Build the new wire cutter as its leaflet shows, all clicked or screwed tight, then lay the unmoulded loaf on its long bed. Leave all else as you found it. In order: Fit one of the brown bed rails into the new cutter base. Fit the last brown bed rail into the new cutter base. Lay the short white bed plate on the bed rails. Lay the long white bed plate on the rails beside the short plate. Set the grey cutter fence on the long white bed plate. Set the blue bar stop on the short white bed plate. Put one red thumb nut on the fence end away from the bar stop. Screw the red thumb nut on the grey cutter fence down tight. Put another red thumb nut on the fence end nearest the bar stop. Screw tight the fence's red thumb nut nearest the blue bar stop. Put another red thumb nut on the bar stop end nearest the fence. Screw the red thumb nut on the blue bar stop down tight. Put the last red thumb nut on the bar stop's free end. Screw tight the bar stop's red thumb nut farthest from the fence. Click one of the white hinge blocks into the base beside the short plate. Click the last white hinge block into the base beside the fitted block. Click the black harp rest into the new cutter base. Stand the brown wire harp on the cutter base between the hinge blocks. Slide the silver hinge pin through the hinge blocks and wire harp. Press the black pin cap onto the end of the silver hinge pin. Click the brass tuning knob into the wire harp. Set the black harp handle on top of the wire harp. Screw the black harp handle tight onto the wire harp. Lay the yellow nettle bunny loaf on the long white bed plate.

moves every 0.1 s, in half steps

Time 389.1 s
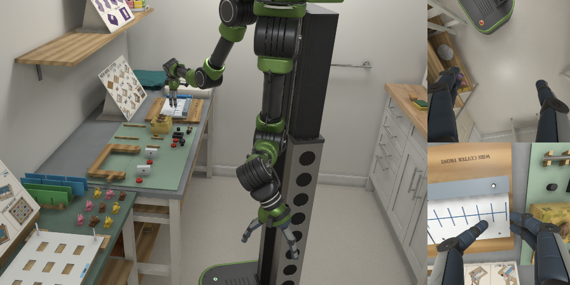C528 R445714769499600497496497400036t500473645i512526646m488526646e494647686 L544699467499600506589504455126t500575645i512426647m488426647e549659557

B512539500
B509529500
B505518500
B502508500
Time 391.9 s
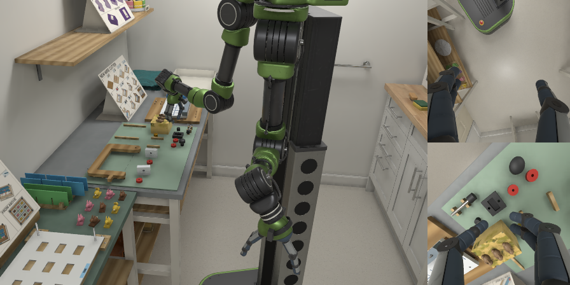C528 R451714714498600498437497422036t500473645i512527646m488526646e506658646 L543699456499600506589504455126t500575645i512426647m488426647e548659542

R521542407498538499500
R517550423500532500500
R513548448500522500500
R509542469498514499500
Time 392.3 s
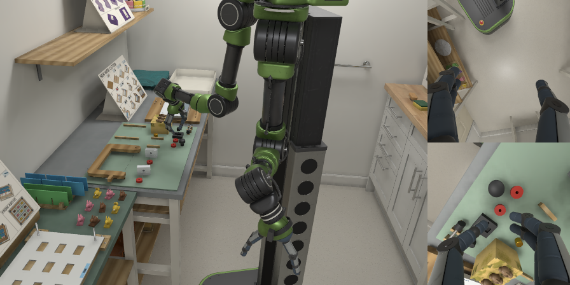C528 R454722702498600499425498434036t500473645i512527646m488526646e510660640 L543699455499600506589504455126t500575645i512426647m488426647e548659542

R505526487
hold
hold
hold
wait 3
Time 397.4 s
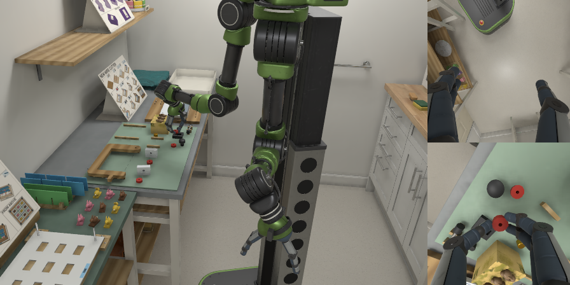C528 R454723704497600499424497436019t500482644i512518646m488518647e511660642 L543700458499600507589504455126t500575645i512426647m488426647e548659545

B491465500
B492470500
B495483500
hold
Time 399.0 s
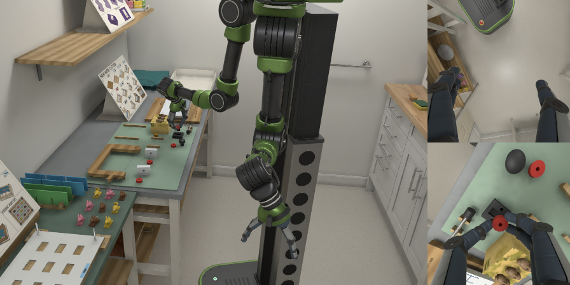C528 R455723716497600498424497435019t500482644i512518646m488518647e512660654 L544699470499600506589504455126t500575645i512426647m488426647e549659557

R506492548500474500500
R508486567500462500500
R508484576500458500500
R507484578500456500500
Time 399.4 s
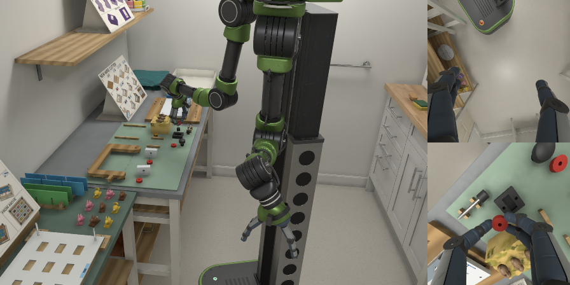C528 R456722727498600497439496421019t500481645i512517646m488517646e510659657 L544699471499600506589504455126t500575645i512426647m488426647e549659557

R509484579500456500500
R508484581502454501500
R510484582502454501500
R509484579502456501500
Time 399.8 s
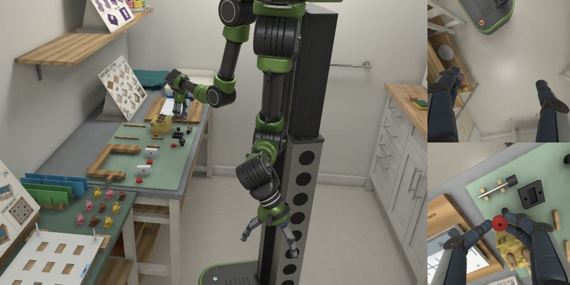C528 R457719741498600496462496408019t500481645i512517646m488517646e508658662 L544699471499600506589504455126t500575645i512426647m488426647e549659557

R508482581503456499500
R509484579503456499500
R509484579502456501500
R509484579500456500500
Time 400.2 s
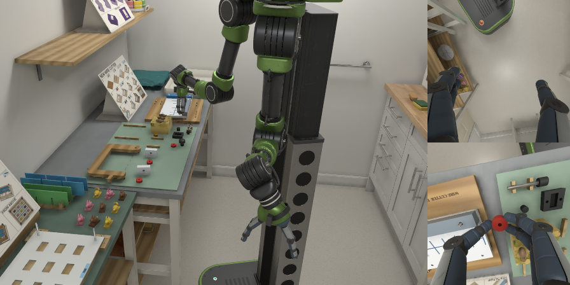C528 R458717754499600496487496401019t500481645i512517646m488517646e506657668 L544699471499600506589504455126t500575645i512426647m488426647e549659557

R509482579500454500500
R509482579502456501500
R508484576502458501500
R507486565502464501500
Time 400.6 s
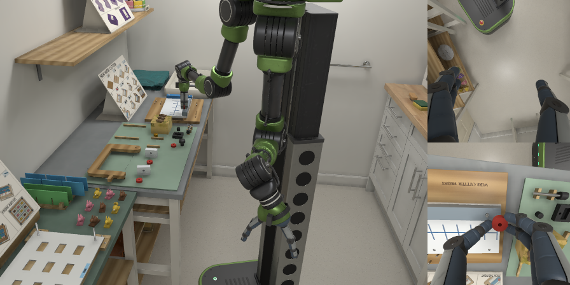C528 R459714768501600496512496401019t500481645i512517646m488517646e504654676 L544699471499600506589504455126t500575645i512426647m488426647e549659557

R506488548502472501500
R506492528500482500500
hold
hold
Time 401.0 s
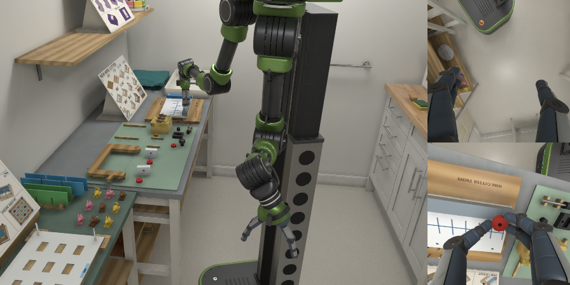C528 R460714773501600496522496403019t500481645i512517646m488517646e504652681 L544699471499600506589504455126t500575645i512426647m488426647e549659557

R503496499502500501500
hold
R501498498
hold
R501506498
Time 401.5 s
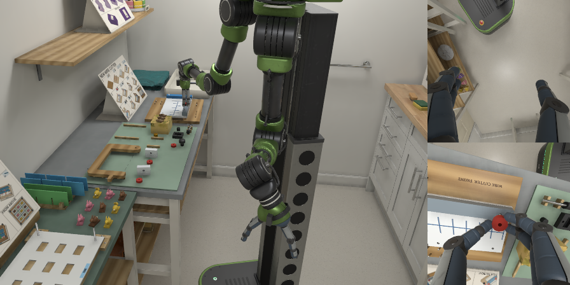C528 R460713773501600497522497403019t500481645i512517646m488517646e504652681 L544699471499600506589504455126t500575645i512426647m488426647e549659557

R502518496
R501526494
R501524494
R503520495
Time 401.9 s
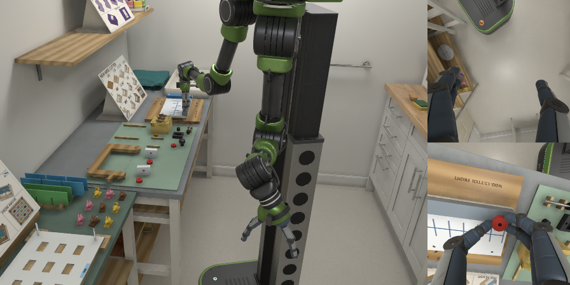C528 R460717772501600497522496403019t500481645i512517646m488517646e504652681 L544699471499600506589504455126t500575645i512426647m488426647e549659557

R503514499
R503512499
hold
R501502498
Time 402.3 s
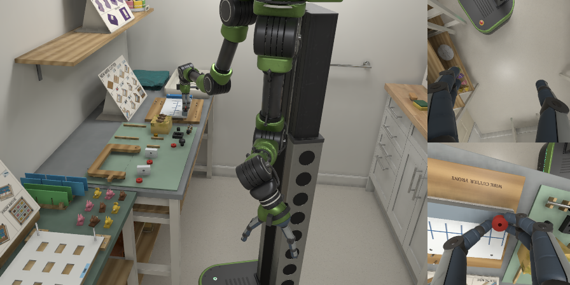C528 R460719772501600497522497403019t500481645i512517646m488517646e504652681 L544699471499600506589504455126t500575645i512426647m488426647e549659557

hold
hold
R501502498500540500500t500515494i500488495m500488496
R504502497500580500500
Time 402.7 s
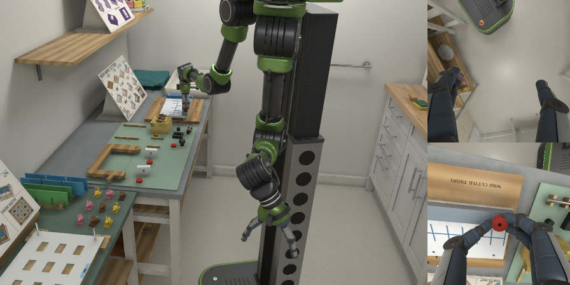C528 R460719772500600496511496401018t500481645i512517646m488517646e503652681 L544699471499600506589504455126t500575645i512426647m488426647e549659557

R504502497500612500500t500516494
R504502497500624500500
R504502497500628500500
R504502497501628498500
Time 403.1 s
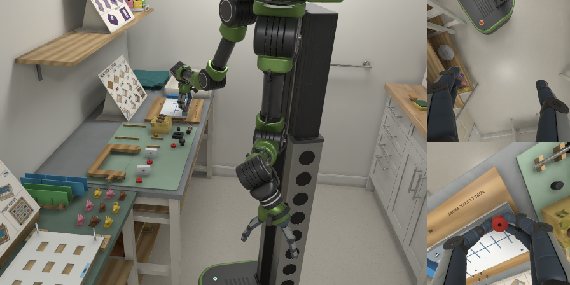C528 R460719772497600497445495416018t500482645i512517645m488517646e498649686 L544699471499600506589504455126t500575645i512426647m488426647e549659557

R504502497501628498500
R503502495499628497500
R503502495499628497500
R503502495499620497500t500512496i500491497m500491497
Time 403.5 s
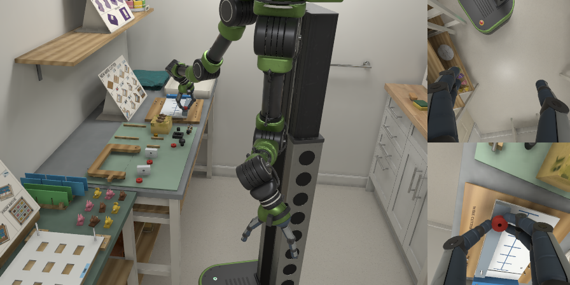C528 R460719772496600500403496474018t500482645i512517645m488517646e491640696 L544699471499600506589504455126t500575645i512426647m488426647e549659557

R503500495499586497500t500504499i500497499m500497499
R502500496499548497500t500499500i500501500m500501500
Rt500498500i500502500m500502500
Rt500497500i500503500m500503500
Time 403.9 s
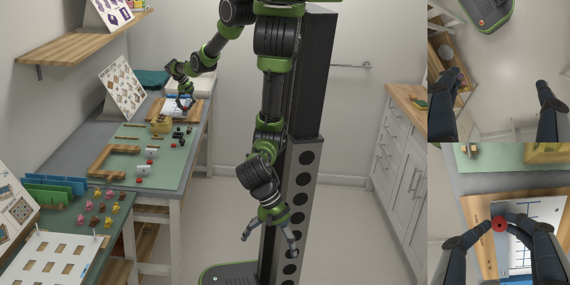C528 R460720771497600501400497503022t500479645i512518645m488519646e487634703 L544699471499600506589504455126t500575645i512426647m488426647e549659557

R504500497t500496500i500505500m500504500
Rt500493500i500506501m500507500
Rt500495500i500506501
hold
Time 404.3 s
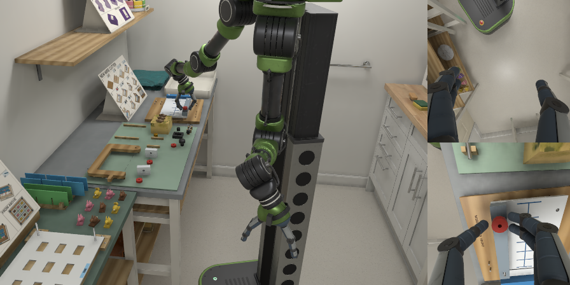C528 R460720771497600500400497503035t500473645i512525646m488526646e487633703 L544699471499600506589504455126t500575645i512426647m488426647e549659557

hold
R503496499500496500500
R503496499500472500500i500501500
R502494501499444502500
R500496500499422502500
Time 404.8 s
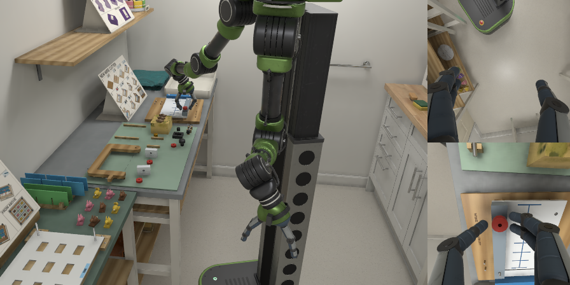C528 R460719772497600500401497490036t500473645i512526646m488526647e488636700 L544699471499600506589503455126t500575645i512426647m488426647e549659557

R501496498500418500500
R493498492502440496500
R483498485504466493500
R487500477503484495500
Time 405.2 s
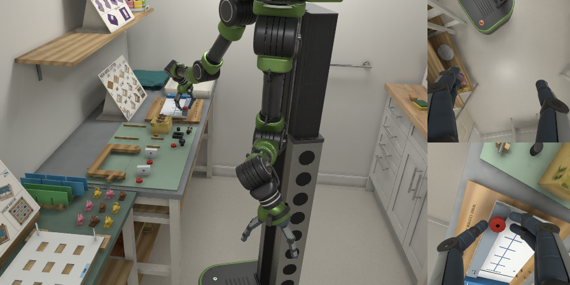C528 R459719771499600499411498454036t500473645i512526646m488526647e491642694 L544699471499600506589504455126t500575645i512426647m488426647e549659557

R495500470504488497500
R501500464503488499500
R497498458500488500500
R485498463500488500500t500504500
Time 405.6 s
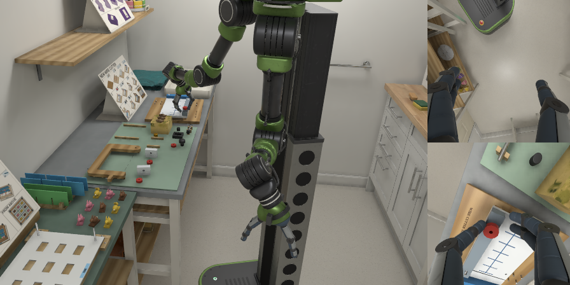C528 R458719766500600500415500448040t500469646i512526646m488526647e492646688 L544699471499600506589503455126t500575645i512426647m488426647e549659557

R474498471499488502500
R467498485499488502500t500505499
R464498499499488502500t500505499
R466498514500488500500t500505499
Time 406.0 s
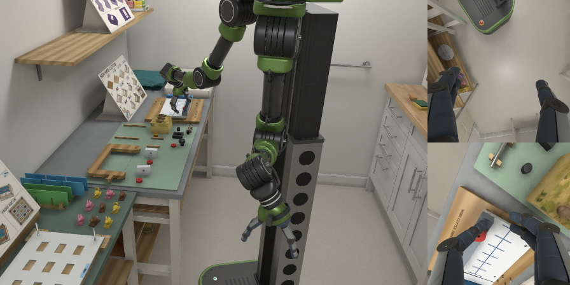C528 R454719762500600499418500442036t500473645i512526646m488526647e491646686 L544699470499600506589504455126t500575645i512426647m488426647e549659557

R471498526502488501500
R483500532500488500500t500499501
R495500536499488502500t500497501
R508500536499488502500t500495501
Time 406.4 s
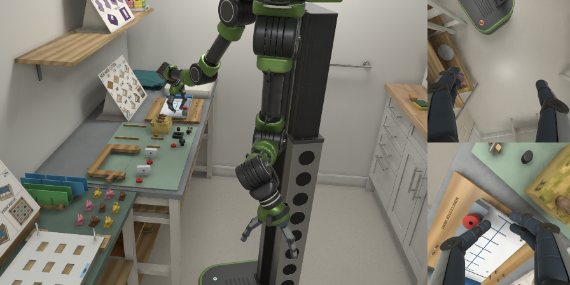C528 R450719767501600500423500437031t500478644i512526646m488526647e488643690 L543699471499600506589503455126t500575645i512426647m488426647e549659557

R520500531501488503500t500494501
R532500521502488501500t500493501
R540500510500488500500t500492501
R542500497500488500500t500493501
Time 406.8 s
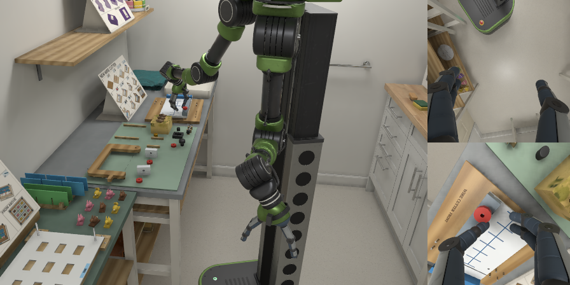C528 R453719771500600500428500431035t500474645i512526646m488526647e490643691 L544699471499600506589503455126t500575645i512426647m488426647e549659557

R541500485500488500500t500494501
R538500475500488500500t500497501
R532498469500488500500
R522498462500490500500t500502500
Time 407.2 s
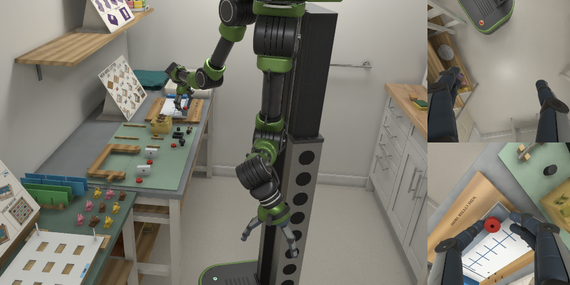C528 R459719769500600500433500426042t500467646i512526646m488526647e495648685 L544699471499600506589504455126t500575645i512426647m488426647e549659557

R511498461500490500500t500503500
R497500462500488500500t500504499
R484500469500488500500t500505499
R474498480500488500500t500505499
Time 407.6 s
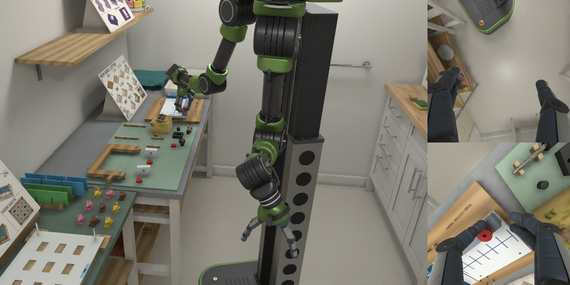C528 R459720763500600500438500421040t500469646i512526646m488526647e498651680 L544699471499600506589504455126t500575645i512426647m488426647e549659557

R468498488499488502500
R463498501499486502500t500506499
R462498512501486503500
R474500516
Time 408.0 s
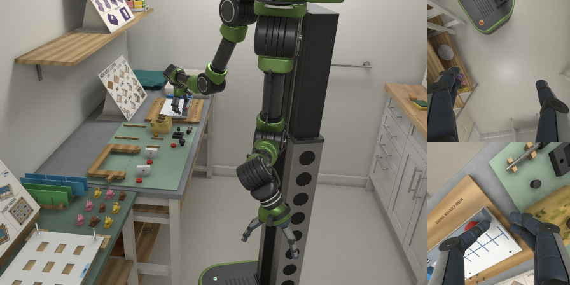C528 R454719761500600500444500417032t500477645i512526646m488526647e496651680 L544699470499600506589504455126t500575645i512426647m488426647e549659557

Rt500498501
R499500506500498500500t500496501
Rt500496501
Rt500495501
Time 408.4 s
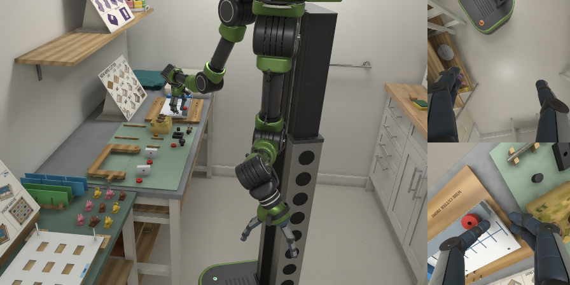C528 R452720763500600500446500416033t500477645i512526646m488526647e495650681 L543699471499600506589503455126t500575645i512426647m488426647e549659557

Rt500494501
R502498505500498500500t500494501
R498498517500494500500t500493501
R499498529500490500500t500493501
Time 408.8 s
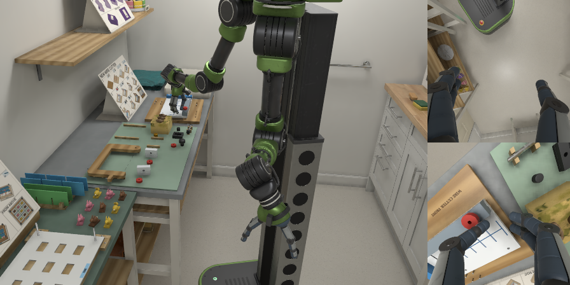C528 R452719763500600500447500415034t500476645i512526646m488526647e495649681 L544699470499600506589504455126t500575645i512426647m488426647e549659557

R507500535500490500500t500492501
R518500534500488500500
R531500527500488500500t500493501
R539500516500488500500
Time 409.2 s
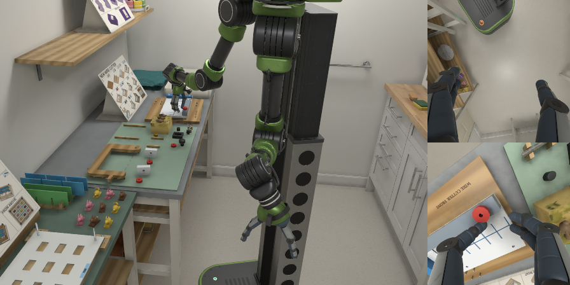C528 R453720769500600500453500412039t500470646i512526646m488526647e495648684 L543699471499600506589503455126t500575645i512426647m488426647e549659557

R541498503500488500500
R543498491500488500500
R538496484500488500500t500502500
R532498478500488500500t500504500
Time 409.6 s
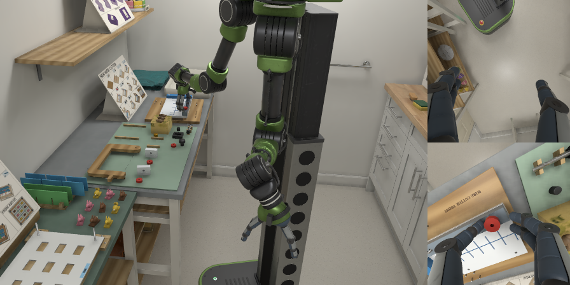C528 R460720769500600500459500409042t500467646i512526646m488526647e499651681 L544699471499600506589504455126t500575645i512426647m488426647e549659557

R524498472500488500500t500505499
R514500464500488500500t500505499
R501500462500488500500t500505499
R489498465499488502500t500506499
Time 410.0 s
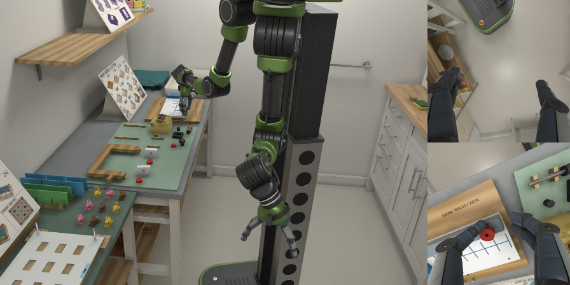C528 R462720764501600500466500406040t500469646i512526646m488526647e503654676 L544699471499600506589504455126t500575645i512426647m488426647e549659557

R476498472499488502500
R468498483499486502500t500506499
R462498496502486501500
R462498507502486501500
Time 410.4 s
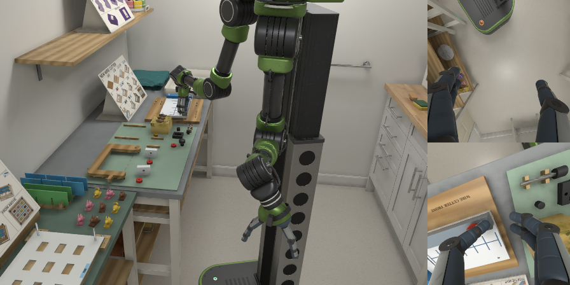C528 R459719760500600500472500404032t500477644i512526646m488526647e503655674 L544699470499600506589504455126t500575645i512426647m488426647e549659557

R466500518500486500500t500498501
R476500528500486500500t500496501
R488500536500488500500t500495501
R504498536499488502500t500495501
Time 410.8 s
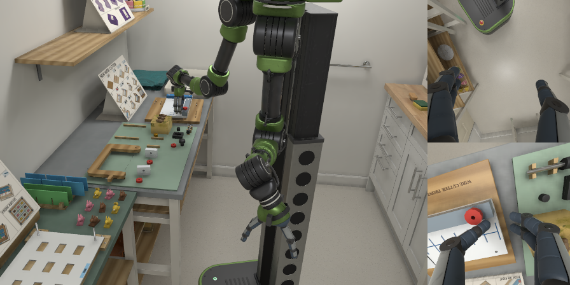C528 R453720764501600500480500402032t500477645i512526646m488526647e500653677 L543699471499600506589503455126t500575645i512426647m488426647e549659557

R519498532499488502500t500494501
R532498526500488500500t500493501
R536498517502488501500t500494501
R542498506500488500500
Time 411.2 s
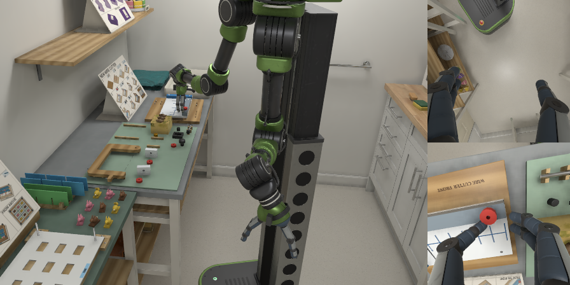C528 R457720769500600500487500401039t500470646i512526646m488526647e501652679 L543699471499600506589503455126t500575645i512426647m488426647e549659557

R543498495500488500500
R540498487500488500500t500501500
R536498478500488500500t500503500
R525498470500488500500
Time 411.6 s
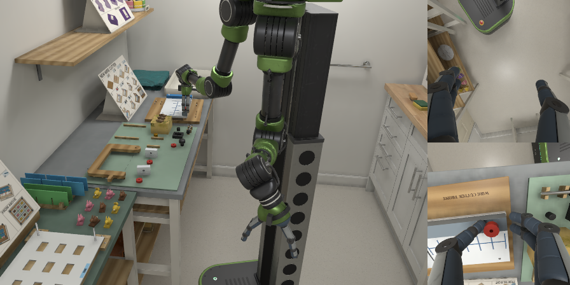C528 R463720768500600500494500400041t500468646i512526646m488526647e505654676 L544699471499600506589504455126t500575645i512426647m488426647e549659557

R514500464500488500500t500505499
R499500463500488500500t500505499
R485498468500488500500t500505499
R475498474500488500500t500506499
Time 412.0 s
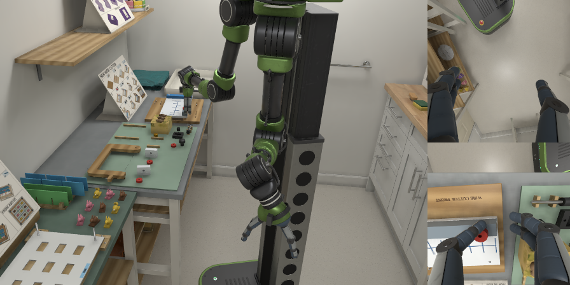C528 R465720762501600500501500400039t500470646i512526646m488526647e508656671 L544699471499600506589504455126t500575645i512426647m488426647e549659557

R465498484501486503500
R460498495502486501500
R461500507500486500500
R468500519500486500500t500496501
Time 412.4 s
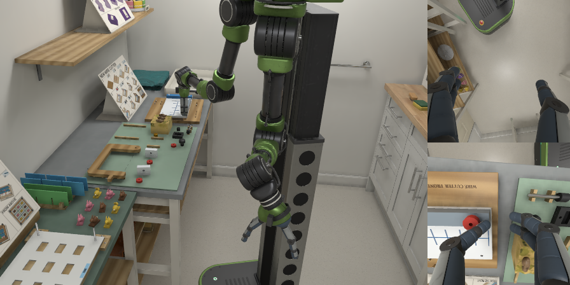C528 R459720760500600500508500400032t500478644i512526646m488526647e507656670 L544699470499600506589504455126t500575645i512426647m488426647e549659557

R477500531499486502500t500495501
R493500535499486502500t500495501
R508498536500488500500
R521498533500488500500t500495501
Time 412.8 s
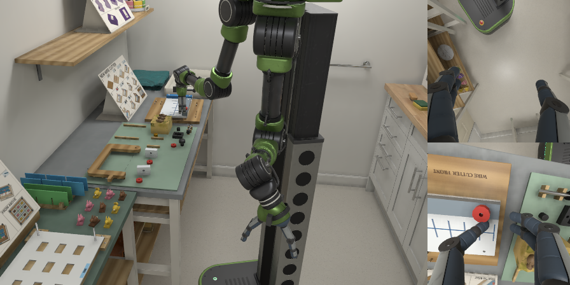C528 R456720765500600500516500401034t500475645i512526646m488526647e504654675 L544699471499600506589504455126t500575645i512426647m488426647e549659557

R531498527500488500500t500495501
R528498524498490499500
R520498526496494500500
R508498524494498499500
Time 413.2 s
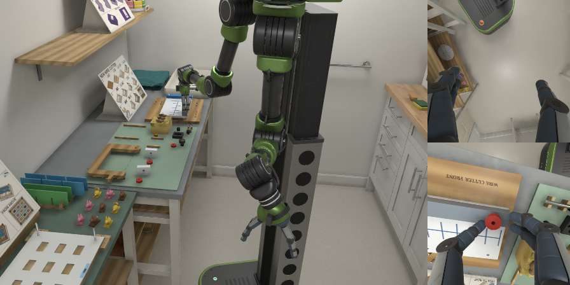C528 R460720770500600499522499403040t500470646i512526646m488526647e505653678 L544699471499600506589504455126t500575645i512426647m488426647e549659557

Rt500501500
hold
Rt500502499
hold
